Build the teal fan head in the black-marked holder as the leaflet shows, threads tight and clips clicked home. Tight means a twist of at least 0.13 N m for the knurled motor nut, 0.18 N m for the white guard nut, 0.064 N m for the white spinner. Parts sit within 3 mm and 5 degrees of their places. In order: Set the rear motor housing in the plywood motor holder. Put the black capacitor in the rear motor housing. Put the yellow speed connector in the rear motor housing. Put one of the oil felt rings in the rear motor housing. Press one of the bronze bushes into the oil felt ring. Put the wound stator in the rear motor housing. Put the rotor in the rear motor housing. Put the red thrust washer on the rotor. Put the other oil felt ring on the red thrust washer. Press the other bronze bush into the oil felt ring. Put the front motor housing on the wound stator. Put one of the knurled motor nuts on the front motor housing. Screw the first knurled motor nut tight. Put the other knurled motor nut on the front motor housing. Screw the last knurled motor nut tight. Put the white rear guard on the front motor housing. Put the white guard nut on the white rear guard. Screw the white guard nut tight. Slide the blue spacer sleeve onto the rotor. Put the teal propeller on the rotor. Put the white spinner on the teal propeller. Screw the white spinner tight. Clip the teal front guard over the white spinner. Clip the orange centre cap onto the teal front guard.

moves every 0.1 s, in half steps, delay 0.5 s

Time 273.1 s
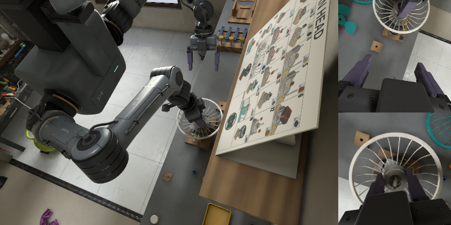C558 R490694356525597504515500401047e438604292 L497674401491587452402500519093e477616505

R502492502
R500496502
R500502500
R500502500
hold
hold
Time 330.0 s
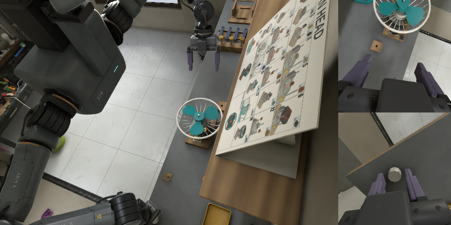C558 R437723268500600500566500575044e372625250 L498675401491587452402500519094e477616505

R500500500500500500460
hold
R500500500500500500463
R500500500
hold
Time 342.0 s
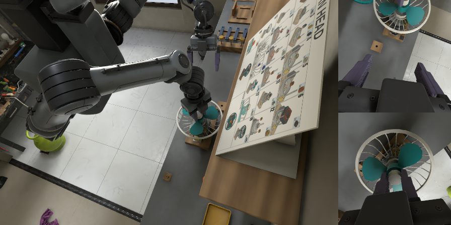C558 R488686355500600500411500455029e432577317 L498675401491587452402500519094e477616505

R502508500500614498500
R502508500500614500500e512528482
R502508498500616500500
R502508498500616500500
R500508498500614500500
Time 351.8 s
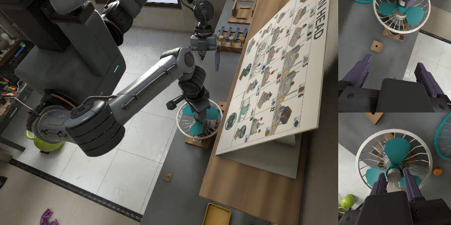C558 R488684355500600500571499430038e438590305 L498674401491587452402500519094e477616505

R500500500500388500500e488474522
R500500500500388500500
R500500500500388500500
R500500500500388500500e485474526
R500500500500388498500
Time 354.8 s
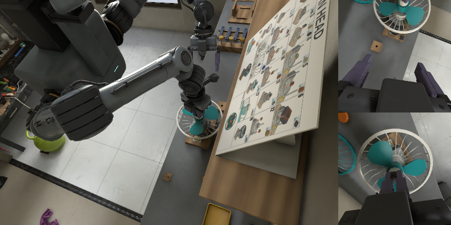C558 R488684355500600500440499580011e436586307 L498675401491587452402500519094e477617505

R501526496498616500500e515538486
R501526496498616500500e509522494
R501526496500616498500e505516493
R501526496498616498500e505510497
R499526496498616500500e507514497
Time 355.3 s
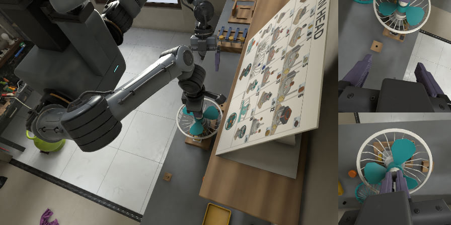C558 R488684356500600501543499590011e438592304 L498675401491587452402500519094e477617505

R499526496498616500500e505512497
R499526496498616498500e507516495
R499528496498616498500e505510497
R499528496500616500500e507514497
R498528498500616500500e507514497
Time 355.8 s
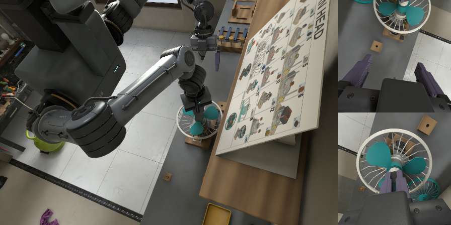C558 R488684356500600500600500503011e439594303 L498674401491587452402500519094e477617505

R496528497498608500500e507514497
R496528497498568500500
R496528497498526498500
hold
hold
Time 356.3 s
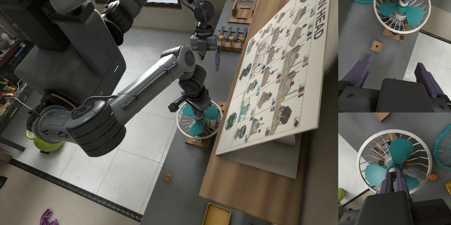C558 R488684355499600500549501413011e439594303 L498674401491587452402500519094e477617505

R496520497500502500500
R498512498
R498506500
R498500500
hold
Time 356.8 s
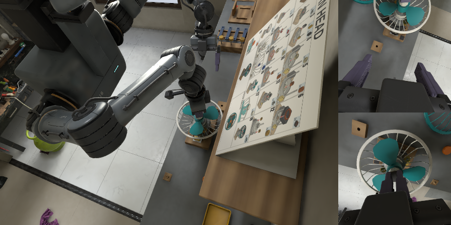C558 R488684355500600500511500401011e439594303 L498674401491587452402500519094e477617505

R500498500
R500486500
R500474500
R500468500e486470510
R502470498e483462515
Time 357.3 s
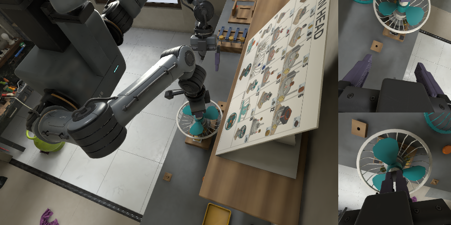C558 R488684355500600500511500401010e439594303 L497674401491587452402500519094e477617505

R500484500e490476510
R500496500
hold
hold
R500502500500452500500
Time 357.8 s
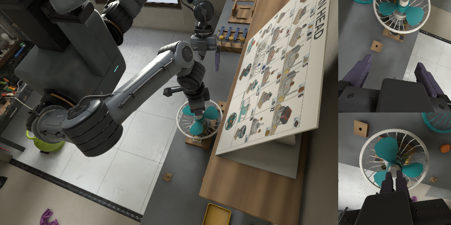C558 R488678355500600500510500401010e436588304 L498674401491587452402500519094e477616505

R498504502500404500500e492480513
R498506502500388500500
R500506500500386500500
R500504498500388500500e488476520
R500504498500388500500
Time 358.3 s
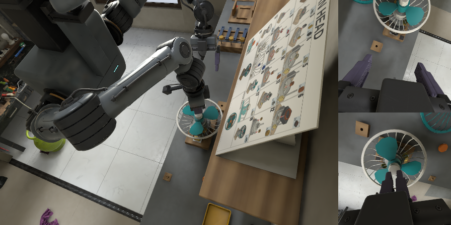C558 R488676355500600500525500403010e436587305 L498674401491587452402500519094e477616505

R500504500500388500500
R502506500500388500500e487476524
R502506500500386500500
R500506500500388500500
R500506500500388498500e487478524
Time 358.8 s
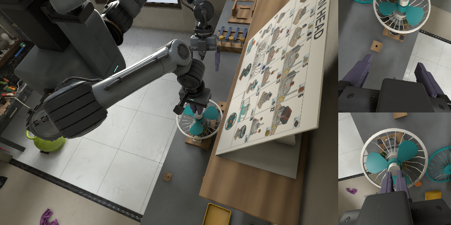C558 R488678355500600500597500477010e432580310 L497675401491587452402500519094e477617505

R498506500500388500500
R498504500500388500500e494490513
R500504500500388500500e500500500
R500504500500388500500e502502500
R500506502500388500500e502502500
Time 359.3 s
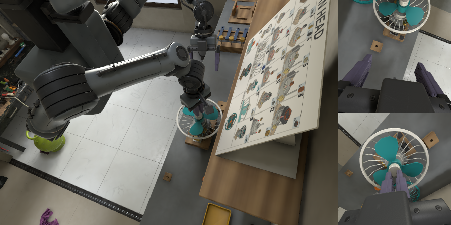C558 R488679355501600500565500576010e429574317 L498674401491587452402500519094e477617505

R500506500500388500500e502504498
R500506500500388500500e502502500
R500504500500388500500e502500502
R500504500500386500500e502502498
R500504500500386500500e503504496
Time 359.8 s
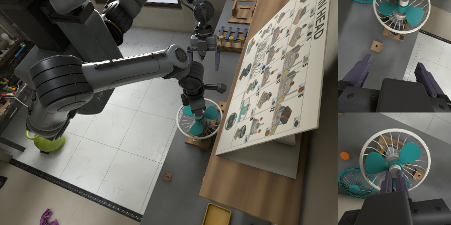C558 R488681355500600500463500593010e429573319 L498675401491587452402500519094e477617505

R498504500500388500500e502502500
R498506500500388502500e502502500
R500506500500396500500
R500508500500436500500
R500510500500486500500
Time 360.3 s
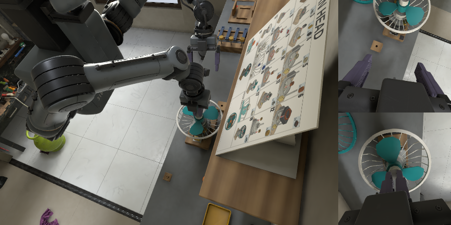C558 R488682356500600500400500510010e429574318 L498675401491587452402500519094e477617505

R500512500500546500500
R500514498500592500500
R500516500500610500500
R500520500500616500500
R500524500500616500500
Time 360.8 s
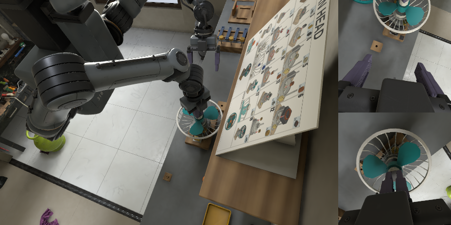C558 R488684356500600500418500443010e429574320 L497674401491587452402500519094e477617505

R500526498500616498500
R498526498498616498500
R498526498498616500500e518536479
R498526498500616498500e518536479
R498526498498618498500e517538477
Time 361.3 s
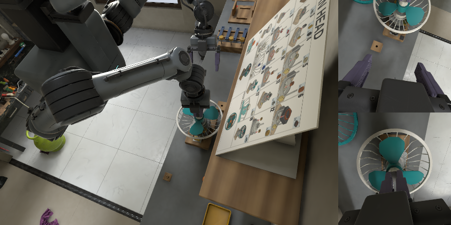C558 R488684356499600500407499537011e433580313 L498675401491587452402500519094e477617505

R498526498498618500500e518540481
R498526498500616500500e515534484
R499526496500616498500e513528486
R499526496498616498500e513532486
R499526496498616500500e515538484
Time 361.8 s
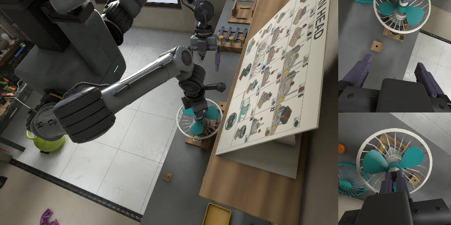C558 R488684356500600501490499600011e437587307 L498675401491587452402500519094e477617505

R497526495500616500500e512526492
R496526497498616500500e507518493
R496526497498616500500e507514497
R496526497500616500500e505512497
R496526497500616500500e505510497
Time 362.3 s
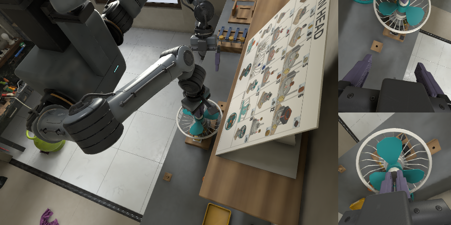C558 R488684356500600500584500555011e439593303 L498675401491587452402500519094e477617505

R496526497498616500500e507514497
R496526497498616500500e506512499
R496528497500616500500e507514497
R496528499500608500500e509522494
R496528499500568500500
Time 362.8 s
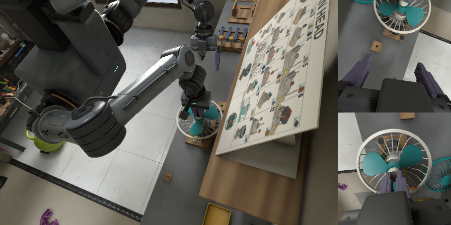C558 R488684355500600500587500451011e439594303 L498674401491587452402500519094e477617505

R496528499500526500500
hold
hold
R496518499
R496506499
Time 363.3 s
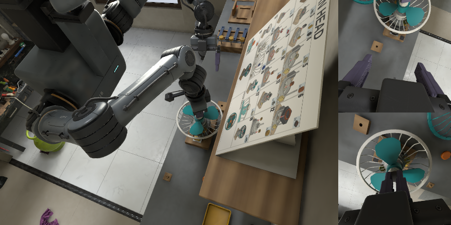C558 R488684355499600500513500401011e439595303 L498675401491587452402500519094e477617505

R498492500
R500476500e489476506
R502462498e481458513
R502462498e482464509
R500478500
R500494500
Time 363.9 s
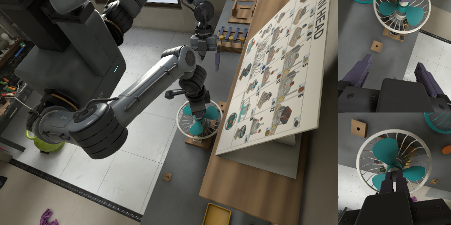C558 R488683355499600500511500401010e439595303 L498675401491587452402500519094e477617505

hold
hold
R509506485497480493514
R518512467494460487500
R525516452491442482500
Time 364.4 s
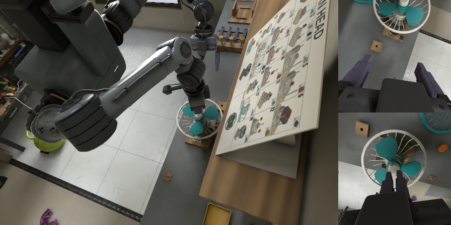C558 R488676355500600500510500401010e436588304 L498674401491587452402500519094e477617505

R531518445488428479500e476488473
R533518441482422478500e476486475
R533520441478422478500e478490476
R531522443475424479500e480494478
R531522445471424480500e483496481
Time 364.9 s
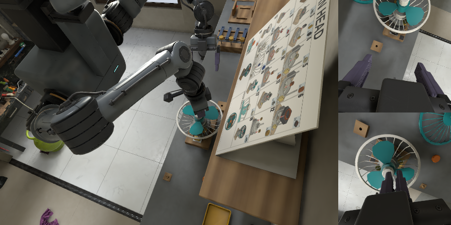C558 R492678349509600497537494407010e434587301 L498674401491587452402500519094e477617505

R532526449467426482500e489500484
R533528451464428483500e497522471
R531532453460428484500e502552447
R531534455456430484500e502558447
R530536459452432483500e502554458
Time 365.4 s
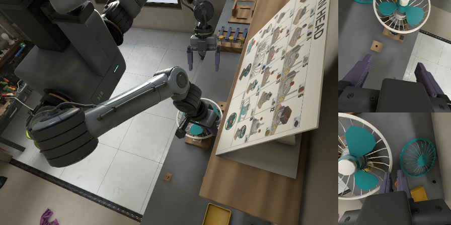C558 R501684332533594491586466461024e428585295 L497675401491587452402500519094e477617505

R527536462450434485500e499554461
R529536465448438486500e498566457
R531536463443440487500e496570458
R531536465441442489500e494562466
R528534469441446489500e490562468
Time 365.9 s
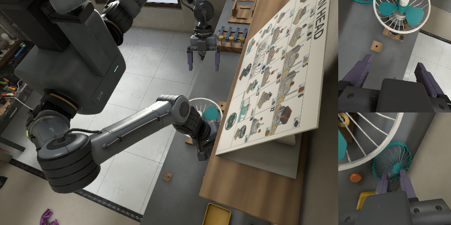C558 R510693320555582486580453538024e428596284 L497674401491587452402500519094e477616505

R523528474451458491500e491552474
R515520483464472495500e495536485
R510510492480486496500e497518493
Re495508495
R500500500500498500500
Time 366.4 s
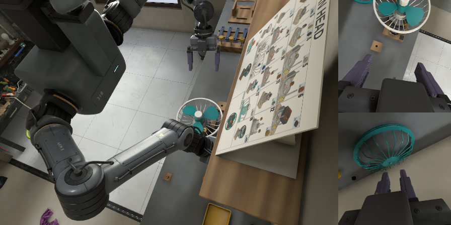C558 R518702310573566482537484591024e426614274 L498675401491587452402500519094e477617505

hold
hold
R520516500
R539532497500498500500e513542505
R542534496
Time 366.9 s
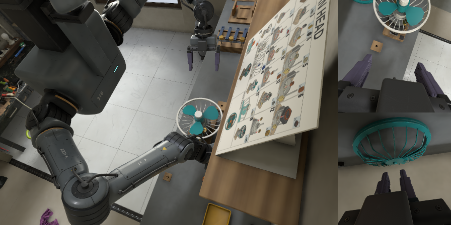C558 R521705307577561481524500597024e425619271 L497675401491587452402500519094e477617505

R532526494
R519512497
hold
R500500500
R500500500500500500476
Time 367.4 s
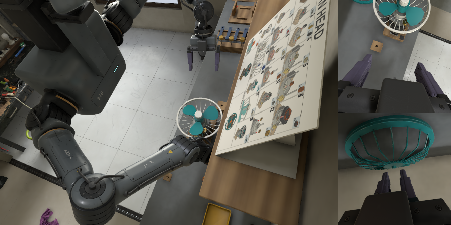C558 R527710307577561482523500597024e428625273 L498675401491587452402500519094e477617505

R500500500
hold
hold
hold
hold
hold
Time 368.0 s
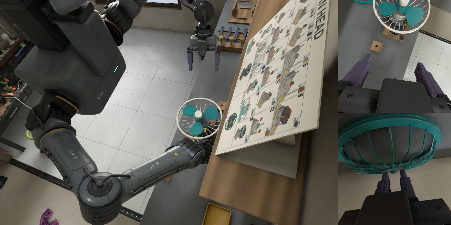C558 R529712306577561482523500597024e429626274 L498675401491587452402500519094e477617505

hold
R489478502
R473454503
R445444500
R417446497
R405446495500502500500e438462462
R408442493500504500500
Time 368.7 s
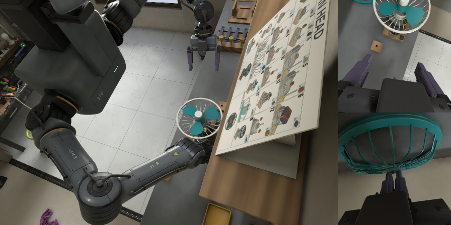C558 R529712306577561482523500597008e429625273 L498675401491587452402500519094e477617505

R427426490498504502500
R445410490493504503500
R464402506e485432516
R480402531496504501500
R486420563
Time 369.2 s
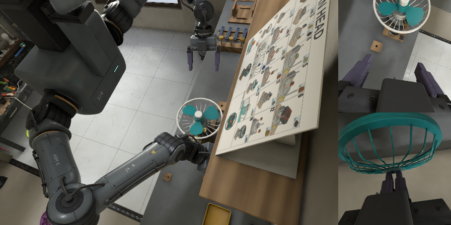C558 R509696306577561481524499597008e413616263 L497675401491587452402500519094e477617505

R485448591e560426580
R484474609e566406614
R483490613502500500500e558402639
R482502610504502499500e546416647
R480508608e536436647
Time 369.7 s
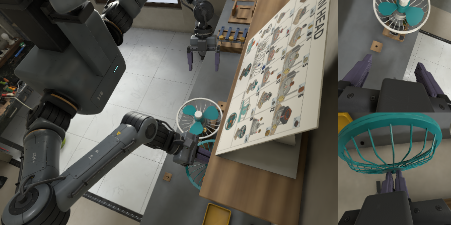C558 R497671310576561477526503596008e411598269 L497675401491587452402500519094e477617505

R481516600504500501500e528458635
R484522587e527484607
R490528553502500498500
R496530520
R499516504
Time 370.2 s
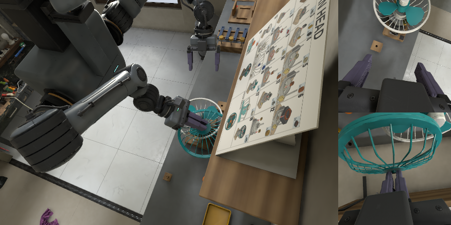C558 R492667339576561477527502596008e426576306 L498675401491587452402500519094e477617505

R500504500
hold
hold
R502512500
R502524502
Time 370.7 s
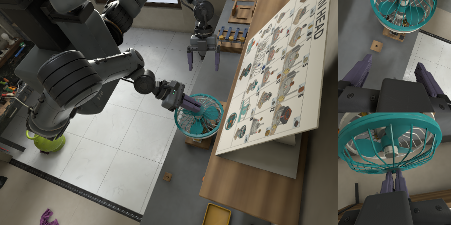C558 R490673355576561478528500596008e432576323 L497675401491587452402500519094e477617505

R502526502
R500524502
R498514502
hold
R500506502
R502502502
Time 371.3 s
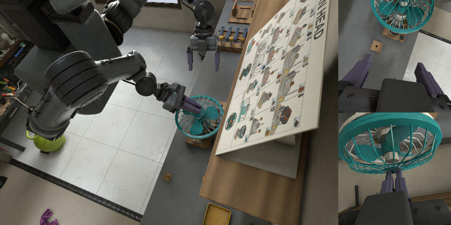C558 R490677355576561478528500596008e435578325 L498675401491587452402500519094e477617505

R502500502
hold
hold
R502496502
R502492502
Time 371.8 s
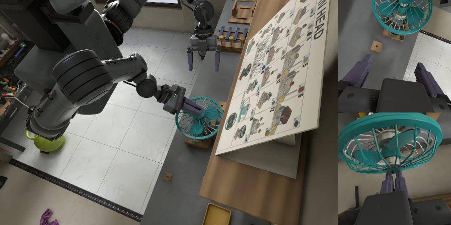C558 R490678355577560478528500596009e435579325 L498675401491587452402500519094e477617505

hold
hold
hold
R502496500
R500500500500500498514
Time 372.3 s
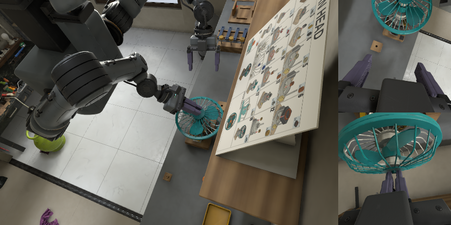C558 R490678355576562478528500596009e435579324 L497675401491587452402500519094e477617505

R500500500500500500509
R500500500500500500500
hold
hold
hold
R498498500
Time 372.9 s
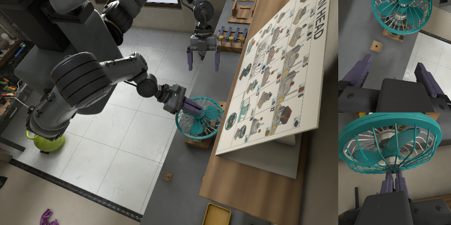C558 R490678355576562479528500596009e435579324 L497675401491587452402500519094e477616505

R500480500
R500464500e476476487
R500474500
hold
R500498500
